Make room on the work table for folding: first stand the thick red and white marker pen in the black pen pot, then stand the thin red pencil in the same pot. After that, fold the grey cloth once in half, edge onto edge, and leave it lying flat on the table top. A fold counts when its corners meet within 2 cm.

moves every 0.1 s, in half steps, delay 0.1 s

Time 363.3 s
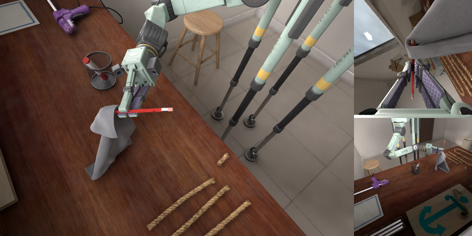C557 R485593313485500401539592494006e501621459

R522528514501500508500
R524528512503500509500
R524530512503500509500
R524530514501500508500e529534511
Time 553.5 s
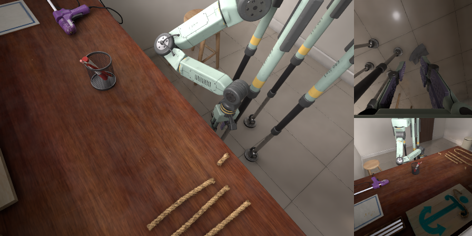C557 R566698364501600500403501477035e506650431

R500540500e500542500
R500542500e500542500
R500540500e500542500
R500540500e500542500
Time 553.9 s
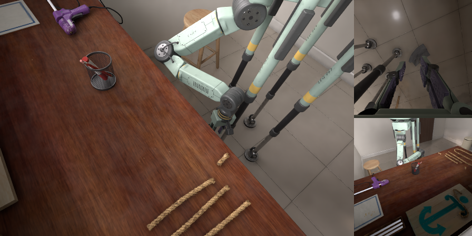C557 R566707364501600500403501477035e506659431

R500544500e500542500
R500542500e500542498
R498542500e500542498
R500544500e500544500
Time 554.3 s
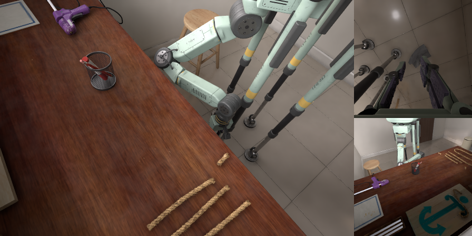C557 R566716364501600500403501477035e506668431

R500542500e500544500
R500542500e500544500
R500542500e500544498
R500544500e500544498
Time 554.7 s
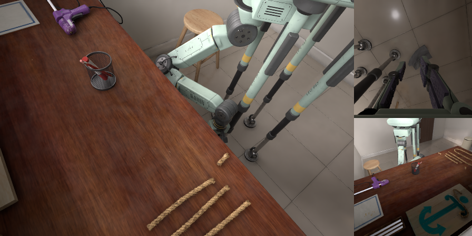C557 R566726364501600500403501477035e506678431

R500544500e500544500
R500548500e502544500
R500546500e502544500
R500538500e500540498
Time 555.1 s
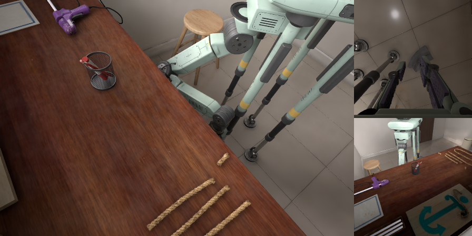C557 R566736364501600500403501477035e506687431

R500540500e500542498
R500544500e500544500
R500542500e500544500
R500540500e500542498
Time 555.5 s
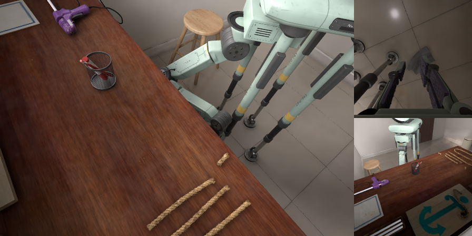C557 R566745364501600500403501477035e506697431

R500542500e500544498
R500546500e500544500
R500544500e502544500
R500544500e502544500
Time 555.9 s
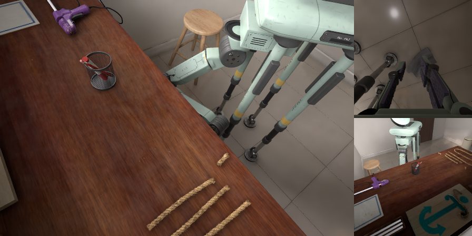C557 R566754364501600500403501477035e506706431

R500540500e500542500
R500542500e500542500
R500542500e500542498
R500544500e500542500
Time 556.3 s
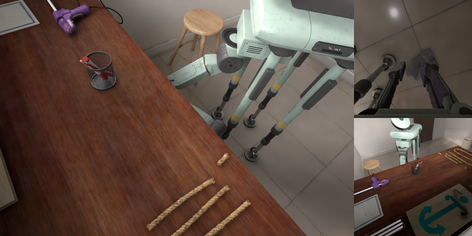C557 R566764364501600500403501477035e506716431

R500542500e500540500
R500542500e500540500
R500538500e500542498
R500534500e500542498
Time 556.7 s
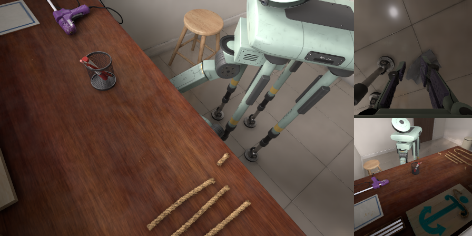C557 R566773364501600500403501477035e506725431

R500528500e501540496
R500522500e500528498
R500514500
R500508500e500506500
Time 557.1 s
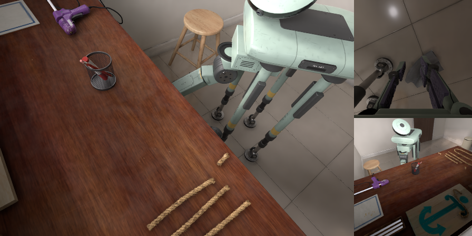C557 R566778364501600500403501477035e506731430

hold
hold
hold
hold
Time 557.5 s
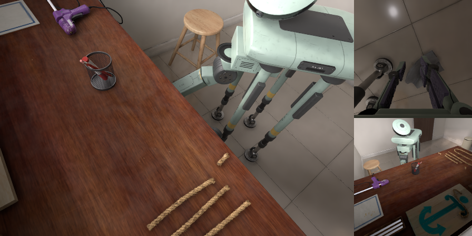C557 R566779364501600500403501477035e506731430

R495502507500506500500e493492505
R490502513500510500505e486482512
R483502520500514500500e479472519
R476502525500520500503e478466527
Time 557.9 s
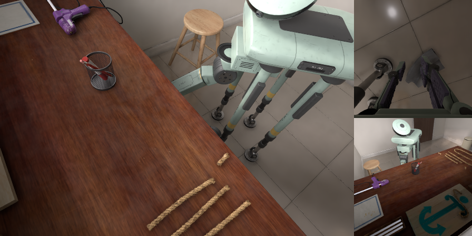C557 R564779367500600500401500484040e503728433

R473504530500526500500
R470508534500528500500
R470510534500528500500
R469512532502528500503
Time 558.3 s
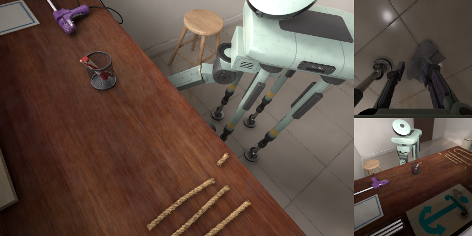C557 R558780374500600500400500504039e501724444

R470514534502530500500
R473516532500530500504
R471516530500528500500
R473520530502528500500
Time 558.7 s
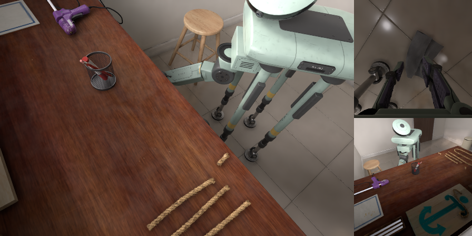C557 R551784381501600500403501526043e503723457

R473522528500530500500
R473524528500530502503
R475526529500528500500
R475528529500528500500
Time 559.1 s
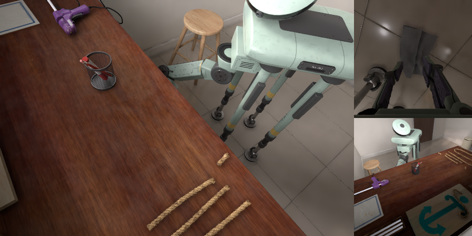C557 R546789387500600500412500547046e507723469

R476528527502528500500
R476530527502528500504
R476532525500528500500e530506541
R478534525500526502500
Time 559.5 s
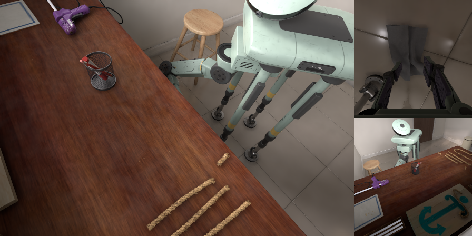C557 R541796393501600501424500565050e512723478

R480544523500520502500
R485550518500512500500
R488546514500508500500
R493534509500504500500
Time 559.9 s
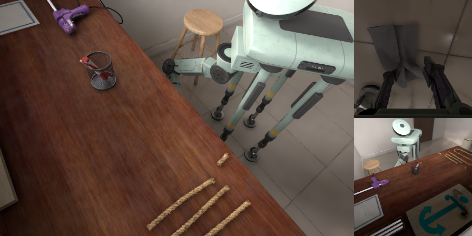C557 R537806397500600501432500573050e516724482

R497518504500502500500
hold
hold
R500504500
R500512500
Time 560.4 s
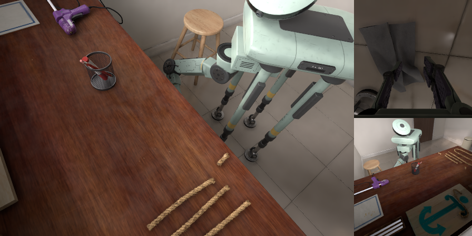C557 R536808397500600500432500574050e517725482

R502520502
R502526502
R500530502
R500532502
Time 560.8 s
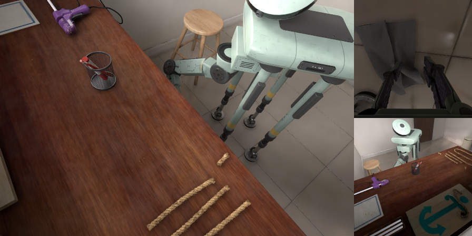C557 R537813398500600501432500574050e518726482

R502530502498498500500
R502528502
R500520502
R502514502
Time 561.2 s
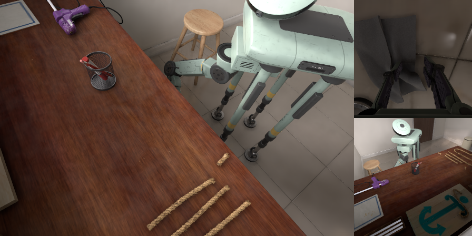C557 R537819398500600500432500573050e518728481

R502508500
R500502500e508506503
hold
hold
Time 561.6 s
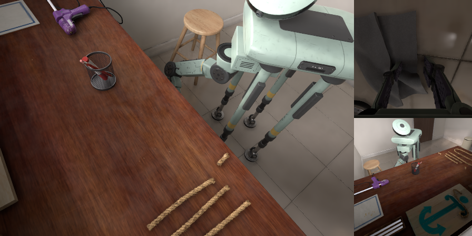C557 R537821398500600500432500573050e519729482

hold
R500502500
R500504500
R500506500
R500506500
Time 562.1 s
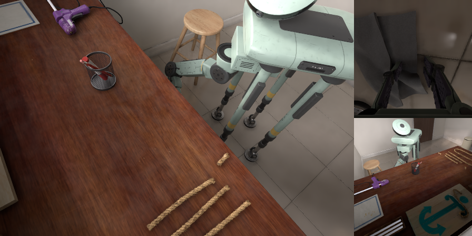C557 R537821398500600500432500573050e520729482

R500506500
hold
hold
hold
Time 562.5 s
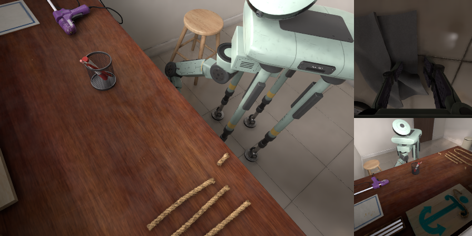C557 R537821398501600499432501573050e520729481

R498506502
R498506502502500500495
hold
hold
hold
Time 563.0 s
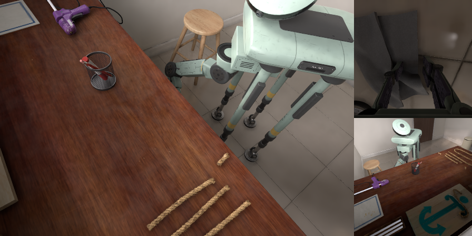C557 R537821398501600499431501573046e519729481

R497504504502502502496
hold
R497506504502500502495
hold
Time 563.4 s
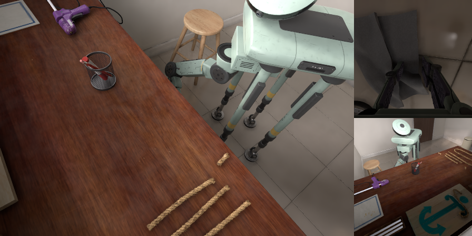C557 R537821398501600499432501573042e520729482

R497506504502500500492
hold
hold
hold
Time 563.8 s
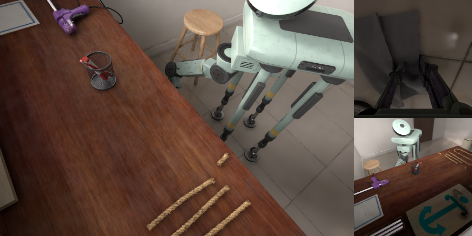C557 R537821398502600499432502573032e520729482

R495506505504500503497
hold
R497506506502500502495
hold
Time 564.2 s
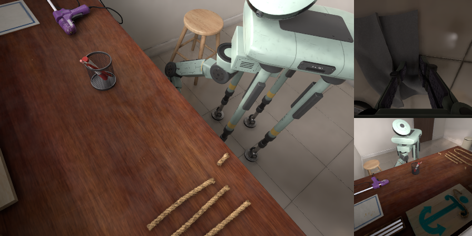C557 R537821398501600499431502573029e520729482

hold
hold
R495506503504502501495
hold
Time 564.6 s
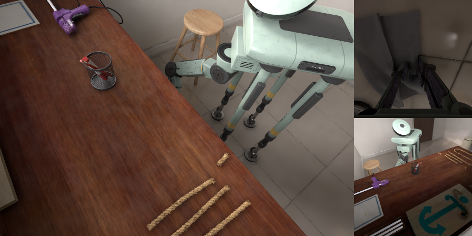C557 R537821398501600499432502573025e520729481

R497504504502500502500
R497506506
R497506506502500502496
hold
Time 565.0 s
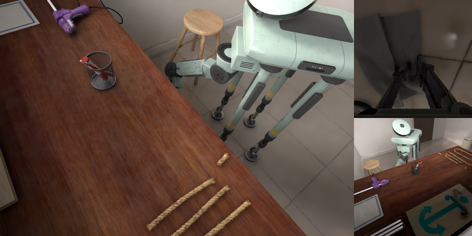C557 R537821398501600499432501573020e520729482

hold
R497506504502500500500
hold
hold
R497506504502500500491
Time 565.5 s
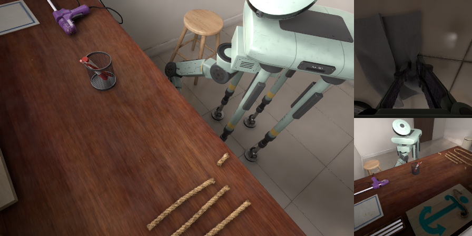C557 R537821398501600499432501573018e520729482

R497506504502500500491
R495506503502500502492
R497504504502500502495
R497504504502500502495
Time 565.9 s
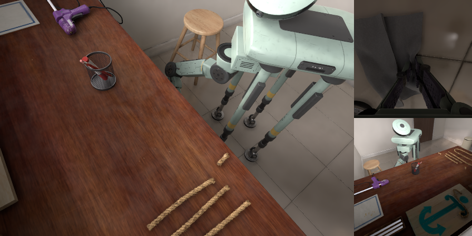C557 R537821398501600499431501573009e520729481

hold
hold
hold
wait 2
R500492502
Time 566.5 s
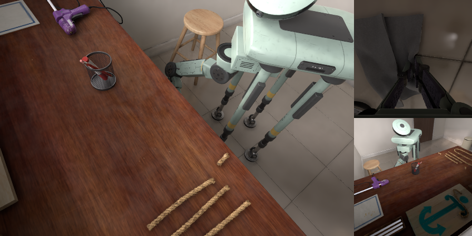C557 R537821398500600499431501573007e520729481

R498482502502500500500
R500468498502498500500
R505456495502496500500
R507446491500494500500
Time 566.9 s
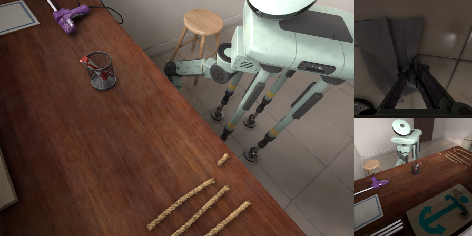C557 R537816398500600500431500572007e518727481

R508442487500494500500
R510444485502494500500
R513446482502492500500
R513452480502486498500
